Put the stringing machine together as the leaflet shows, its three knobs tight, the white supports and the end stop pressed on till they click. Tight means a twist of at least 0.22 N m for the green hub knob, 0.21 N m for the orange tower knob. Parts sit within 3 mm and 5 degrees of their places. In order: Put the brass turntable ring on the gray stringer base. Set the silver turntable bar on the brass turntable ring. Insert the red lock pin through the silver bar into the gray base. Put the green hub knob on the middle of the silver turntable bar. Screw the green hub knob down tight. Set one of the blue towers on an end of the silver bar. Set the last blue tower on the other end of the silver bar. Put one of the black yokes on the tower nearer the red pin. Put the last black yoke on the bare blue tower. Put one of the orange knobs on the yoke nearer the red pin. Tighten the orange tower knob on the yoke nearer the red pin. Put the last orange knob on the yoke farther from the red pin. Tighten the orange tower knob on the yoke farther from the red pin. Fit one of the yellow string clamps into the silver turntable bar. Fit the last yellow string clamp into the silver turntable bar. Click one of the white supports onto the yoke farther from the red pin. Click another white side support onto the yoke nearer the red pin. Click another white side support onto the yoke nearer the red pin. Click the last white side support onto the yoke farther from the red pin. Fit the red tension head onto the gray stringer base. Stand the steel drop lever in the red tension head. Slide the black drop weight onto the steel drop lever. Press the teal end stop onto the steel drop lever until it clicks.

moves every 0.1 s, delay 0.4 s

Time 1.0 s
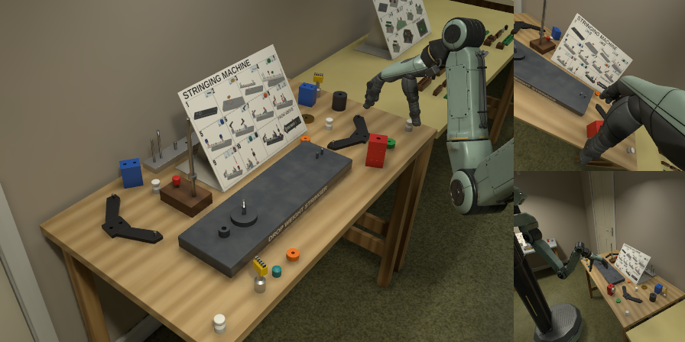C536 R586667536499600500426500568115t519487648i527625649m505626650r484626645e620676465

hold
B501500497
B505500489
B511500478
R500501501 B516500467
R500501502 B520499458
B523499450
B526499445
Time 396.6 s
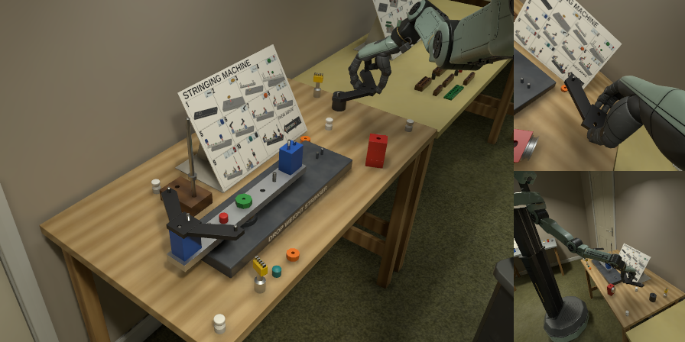C536 R584680601500600499416500554048t520523649i530590650m508590650r487551568e607609505

R500480499t501532491i499484497r500501499e500480500
R500478500e500479500
R500478500e500480500
R500480500e500480500
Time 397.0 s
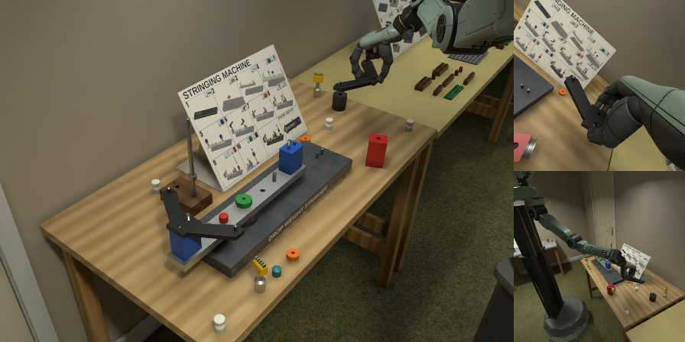C536 R584672601500600499416500554048t520523649i530590650m508590650r487551568e607600505

R500483500e500479501
R500487500e500480501
R500492500e500487501
Re500496500
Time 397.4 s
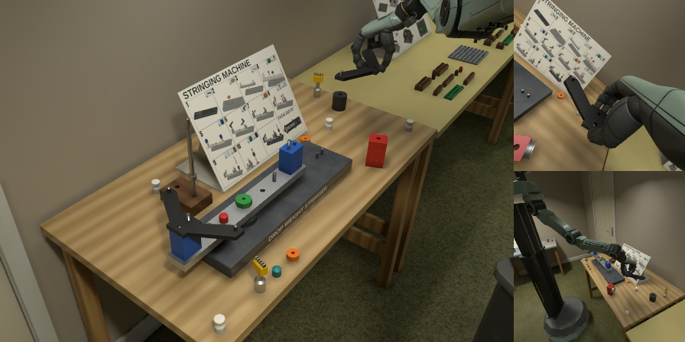C536 R584663601500600499416500554048t519523648i530590650m508590650r487552567e607592505

hold
hold
hold
R499498499
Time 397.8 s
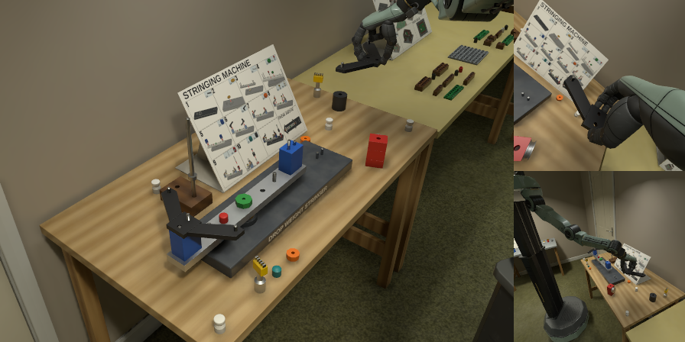C536 R585658601500600499416500554048t519523648i530590650m508590650r487552567e607583505

R498499497500499501500
R497500495500498501500
R494500492500496500500
R489501487501493500500
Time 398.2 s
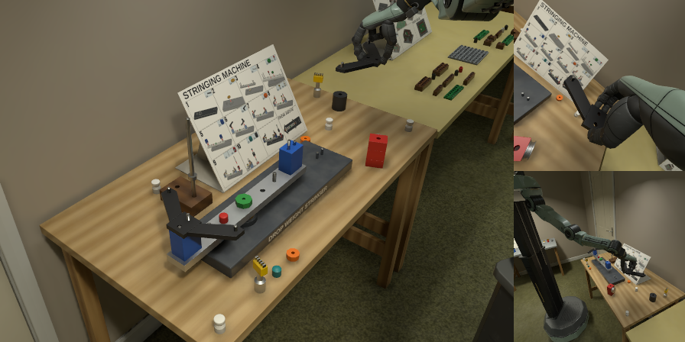C536 R584658601500600499416500554048t519523648i530590650m508590650r487552567e607584505

R484503482500491500500
R482504478500489500500
R481504477500488500500
R481506477500488501500
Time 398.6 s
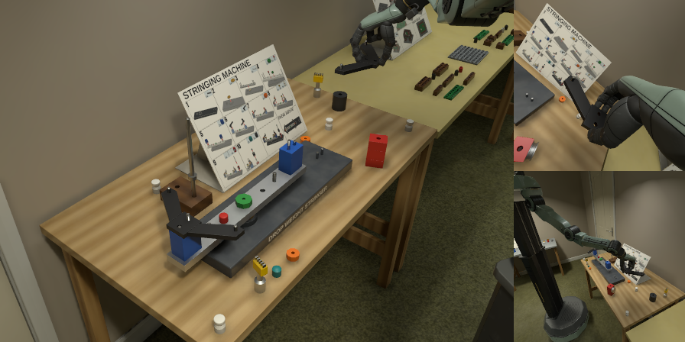C536 R582659597500600500412500548048t519523648i531590650m508590650r487552567e606588503

R482504478500488501500
R482504477499488501500t503532492
R481504478499488500500
R481505479500488500500
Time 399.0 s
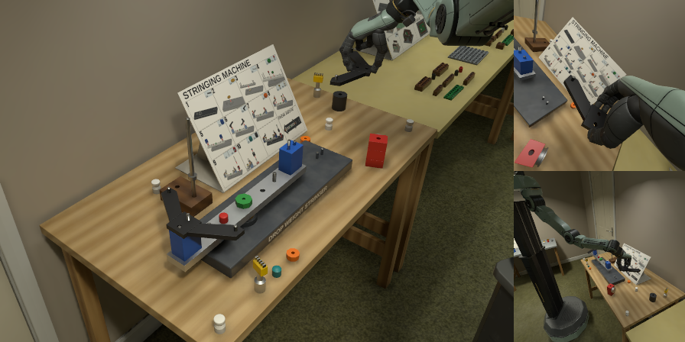C536 R574661589500600500406500535048t519523648i531590650m508590650r487552567e603594498

R481504479500487501500
R481504479499487501500
R482504480499488500500
R482504479500488500500
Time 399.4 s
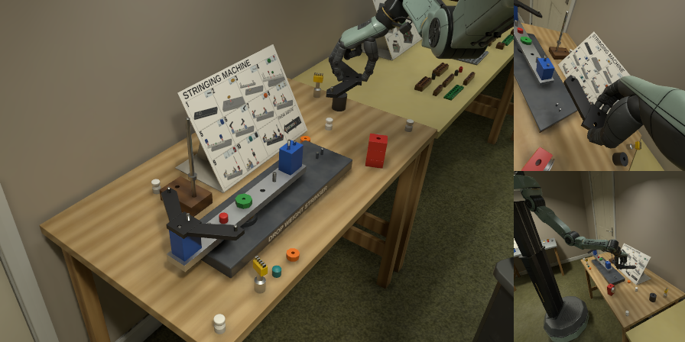C536 R566663579500600500401500517048t519523649i531590650m508590650r487552567e600599494

R483503480500488500500
R482503480499488500500
R483504480499488501500
R483504480500487501500t503531492m500484495
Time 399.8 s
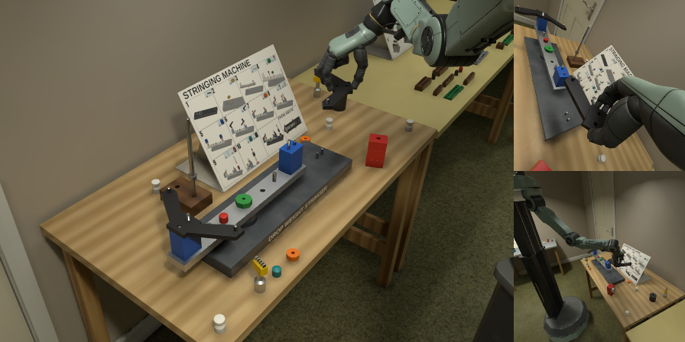C536 R558666570500600500400500498048t519523649i531590650m508590650r487552567e596602491

R483503480500487500500
R482503479500488500500
R482503479499488500500
R483503480499488500500
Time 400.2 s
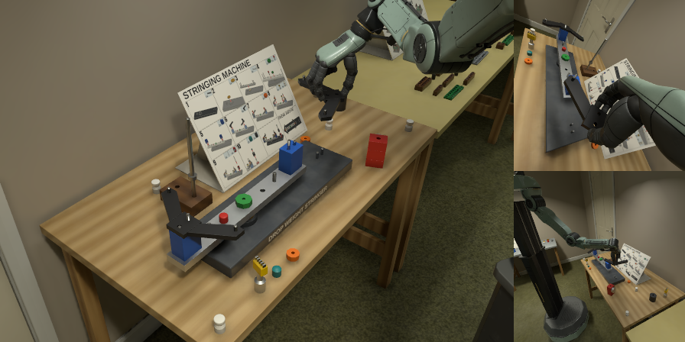C536 R551668561499600500402499479048t519523649i531590650m508590650r487552567e592604488

R483503480500488501500
R483504479500488501500
R483504479499488500500
R483504479499488500500
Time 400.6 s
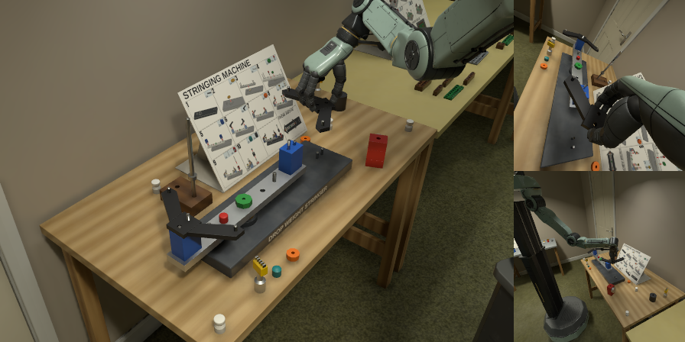C536 R543669552500600500408500461048t519523649i531590650m508590650r487552567e587606486

R483504481500487500500
R483504482500487500500
R484504482500488500500
R485505482499489501500
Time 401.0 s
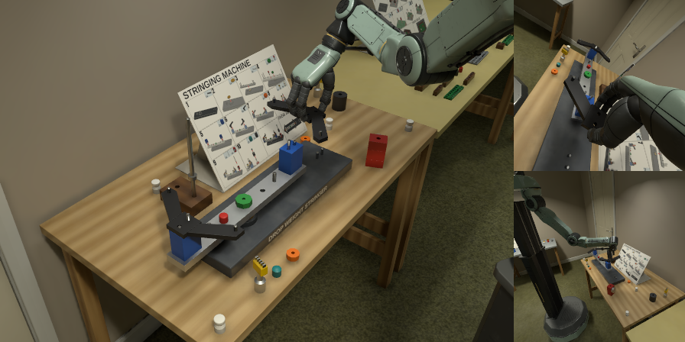C536 R535672543500600500417500444048t519523649i531590650m508590650r487552567e583608483

R487505484499491501500
R488503488500493500500
R492502492500495500500
R495501495499497500500
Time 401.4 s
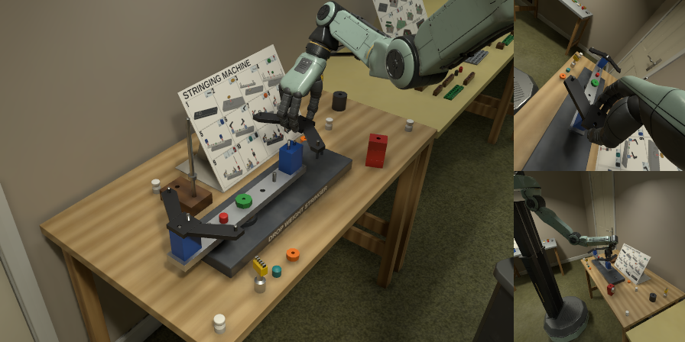C536 R528675534500600500431500428048t519523649i531590650m508590650r487552567e576608480

hold
R500499499
R501499499500500501500
hold
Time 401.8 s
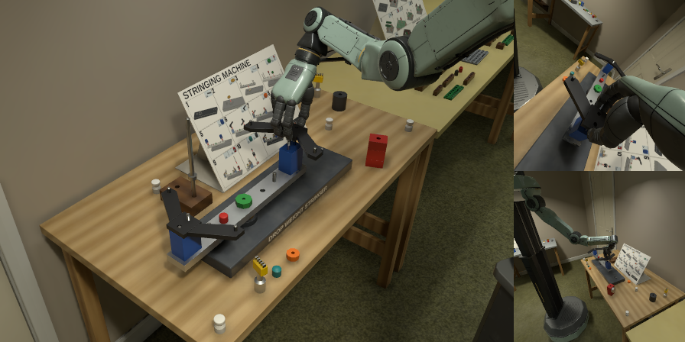C536 R524676530500600500436500423048t519523649i531590650m508590650r487552567e574608479

R500499500
hold
hold
R500500500500500501500
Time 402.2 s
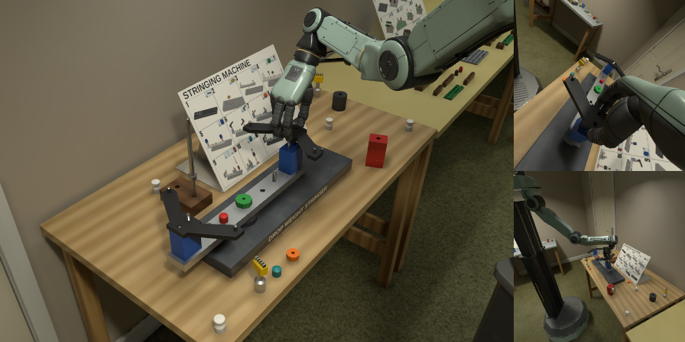C536 R524676530500600499437499422048t519523649i531590650m508590650r487552567e574608479

R499501500500500502500
R499502500500501502500
R500502500500501502500
Rt504531492i499485497
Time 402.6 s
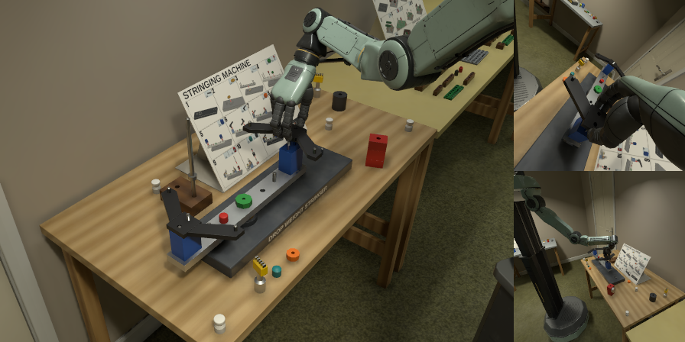C536 R523676530499600499437499422048t519523649i531590650m508590650r487552567e574608479

R500500500500500501500
hold
hold
hold
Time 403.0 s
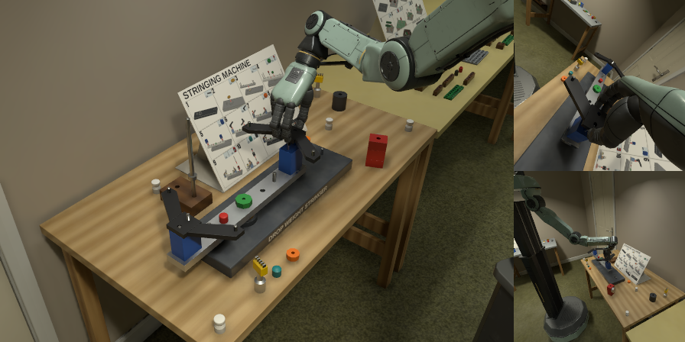C536 R523678530497600499436498423048t519523649i531590650m508590650r487552567e574608479

hold
R501499500
hold
R500500500
hold
R500501500
R500502500
R500502500
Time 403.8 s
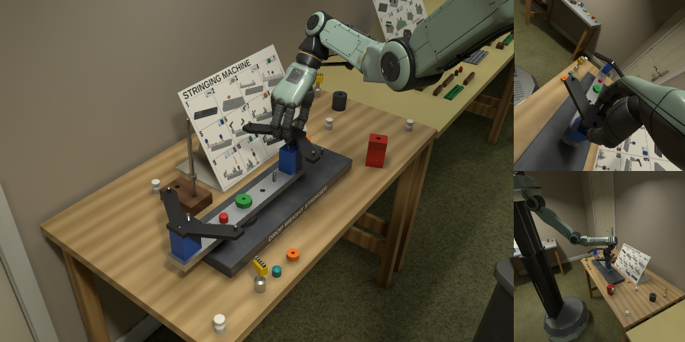C536 R523678530496600500436497423048t520523649i531590650m508590650r487552567e574608479

R500502500
R500502500
R500503499
R500502499
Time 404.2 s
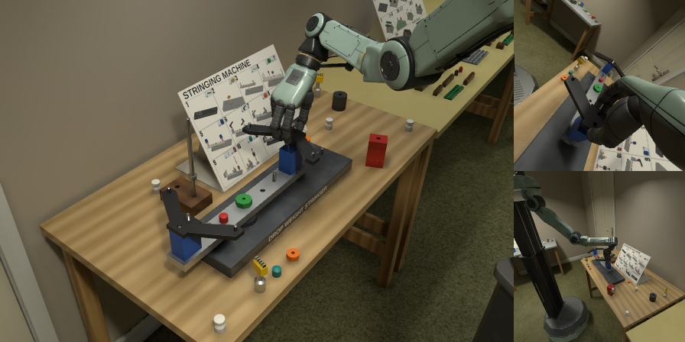C536 R523679530496600500436497423048t520523649i531590650m508590650r487552567e574608479

R500502499
R501502499
R501502500
R500503500
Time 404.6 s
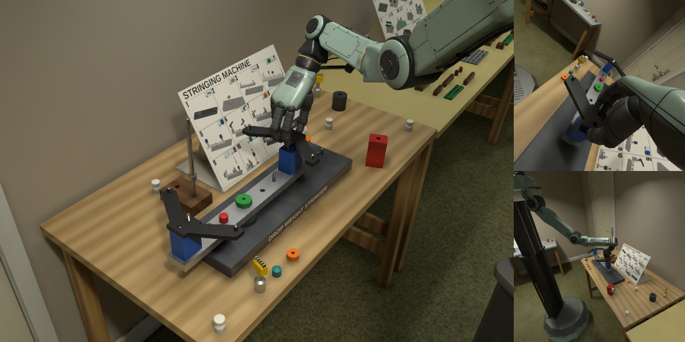C536 R523680530496600500436497423048t520523649i531590650m509590650r487552567e574608480

R500502500
R500502500
R501502499
R501502499
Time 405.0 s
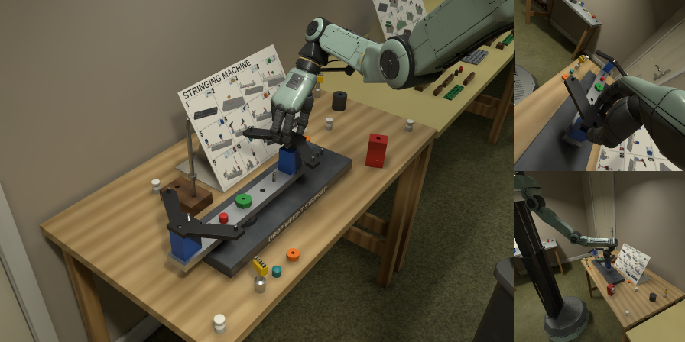C536 R523682530496600500436497423048t520523649i531590650m509590650r487552567e574608480

R500502500
R500504500
R500503500
R500502500
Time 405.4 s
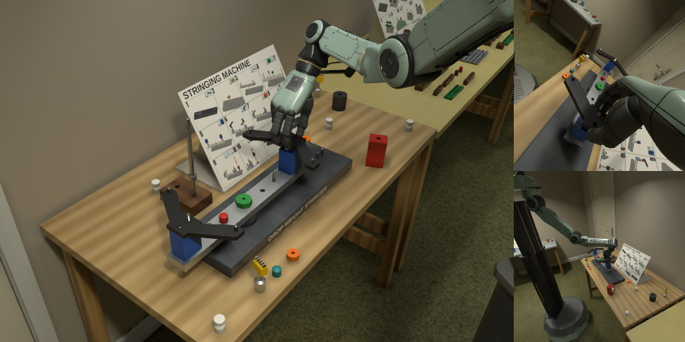C536 R523683530496600500436497423048t520523649i531590650m508590650r487552567e574607480

R500501500
R500501500
R500501500t501531492
R500501500
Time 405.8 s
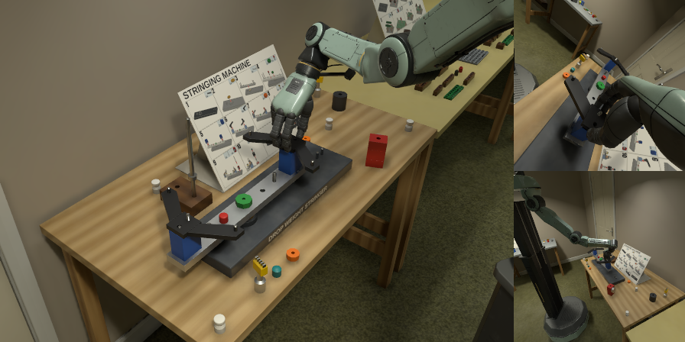C536 R523685530496600500436497423048t521523649i531590650m508590649r487552567e574607481

R500501500
hold
hold
R500501500t501524495i499488498m499488497
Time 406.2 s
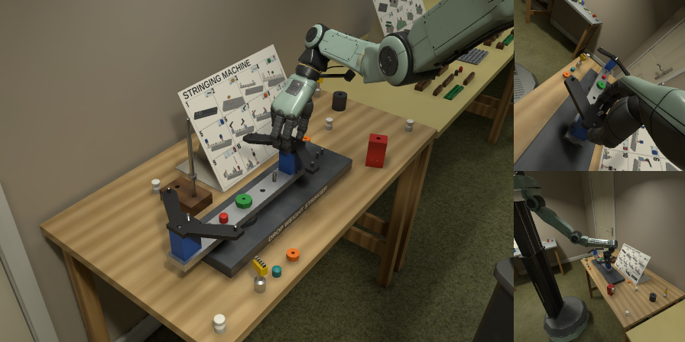C536 R523686530496600500436497423048t520523649i531590650m509590650r487552567e574606481

Rt500508499i500496499m500496499
Rt500499500i500501500m501500500
Rm500501500
hold
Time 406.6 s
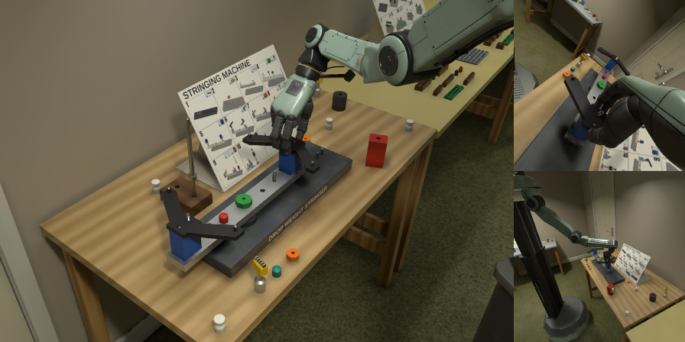C536 R523686530496600500436498423048t520523649i531590650m508590650r487552567e574606481

Rt500499500i500501500m500501500
Rt500498500i500503500m500503500
Rt500493500i500507500m500507500r500499504
Rt500492500i500507500m500507500r500498506
Rt500495500i500504500m500504500r500499506
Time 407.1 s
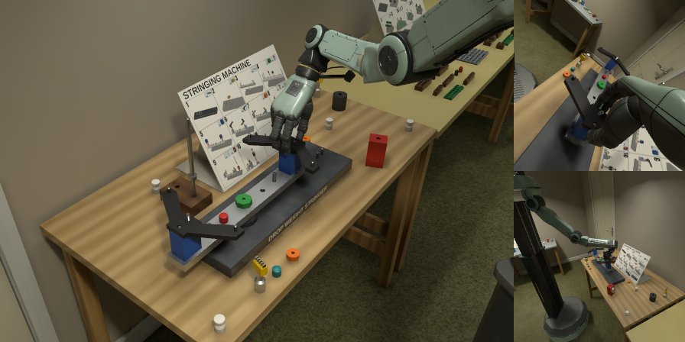C536 R523686530496600500436497423052t520520649i531592650m509592650r487552567e574606481

Rm499500500r500499507
Rr500499506
Rr500499505
hold
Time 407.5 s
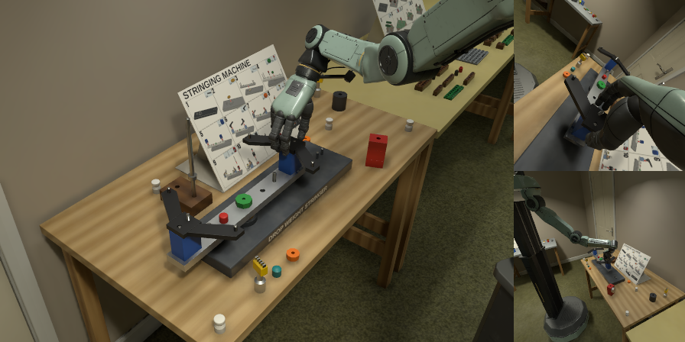C536 R523686530496600500436497423066t520514649i531599650m509599650r487550572e574606481

Rt500501500
hold
hold
hold
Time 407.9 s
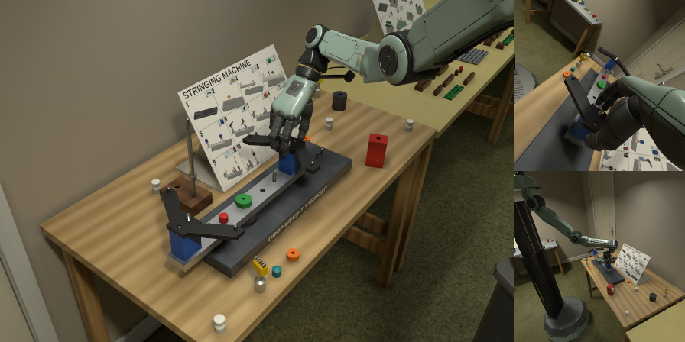C536 R523686530496600500436497423066t520513649i531599650m508599650r487549580e574606481

R500498500
R500496500
R500492499500501499500
R500488498
R500484497500502498500
R501481497500502498500
R500482498500502499500
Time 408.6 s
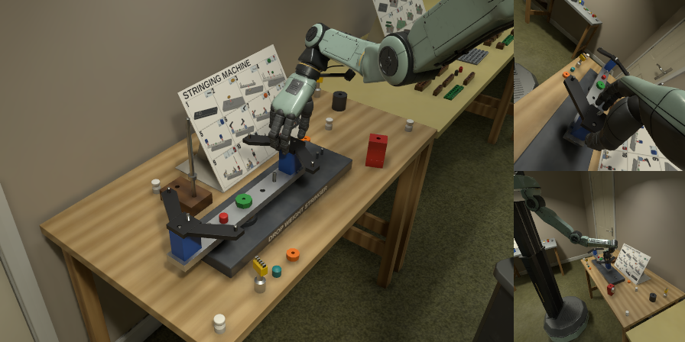C536 R523685530496600500436497423066t520514649i531599650m508599650r487549580e574606481

R500486498499502499500
R500492499
R499495500
R499497500500500499500
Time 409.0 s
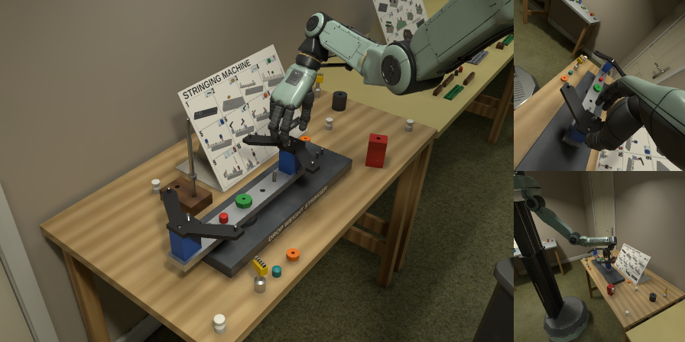C536 R523677529499600500434499425066t520514649i531599650m508599650r487549580e575609478

R500499500
hold
hold
Ri499500500
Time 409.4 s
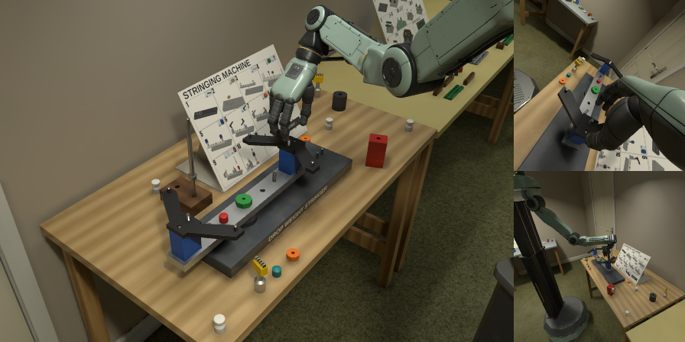C536 R523674528500600500433499426066t520514649i531599650m508599650r487549580e575610477

Rt500497501i498504501m500494498
Rt500489501i495512501m499478487
Rt500481500i494518500m499463467
Rt500479498i493517499m500464454
Rt500485498i493513497m502480458
Rm501493476
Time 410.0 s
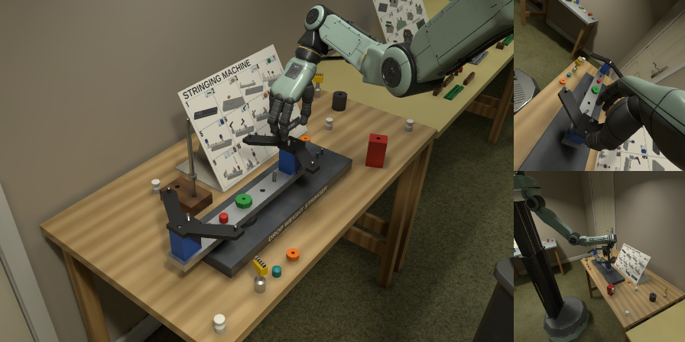C536 R523674528500600500433500426067t519511649i530602651m508594648r487549580e575610477

Rm500499490
hold
hold
hold
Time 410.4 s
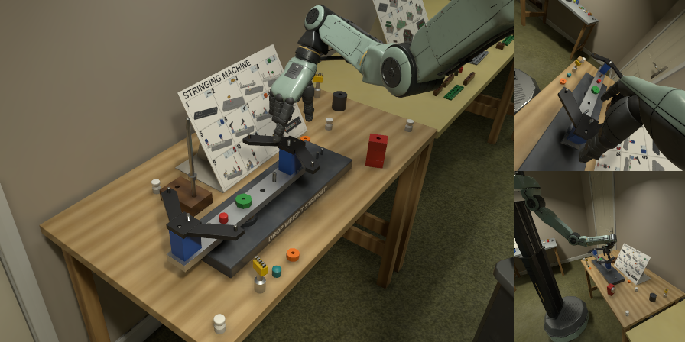C536 R523674528500600500433500426081t519488648i521624649m508553595r487549580e575610477

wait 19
R500500499t500504501i500497501
R499500496500501500500t500508501i500490502
R498499492500503500500t500510501i500488502
R496499485500505500500t500510500i500488500
R494500477500507500500t500510500i500490500
R492499469500509500500t500511500i500490500
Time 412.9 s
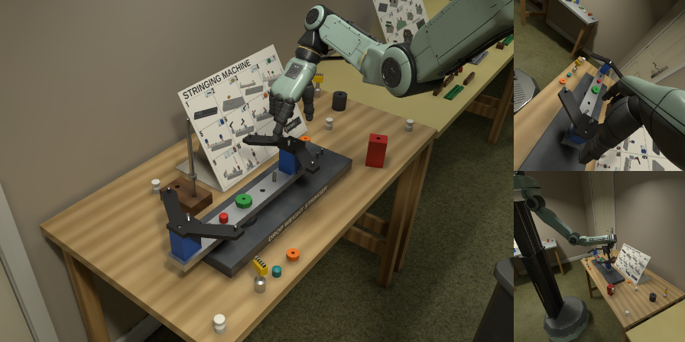C536 R523674528500600500433500426081t519488648i519624648m508553590r487549580e575610477

R490499465500511501500t500511500i500490500
R490498462500512501500t500511500i500489500
R490498461499513500500t500510500i500490500
R491501463499512500500t500510500i500494500
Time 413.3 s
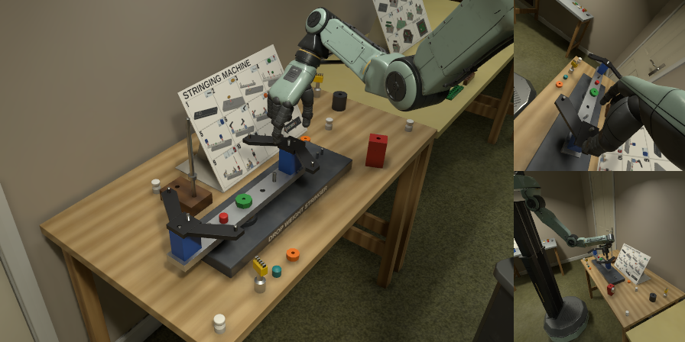C536 R522674522500600500428500431059t520502649i519608650m508553590r487549580e576616470

R492505465500510501500t500509500i500495500
R495512467500508501500t500503500i500495500
R499519470499507500500t500503500
R503525473499505500500t500505499i500493499m500500499r500500499
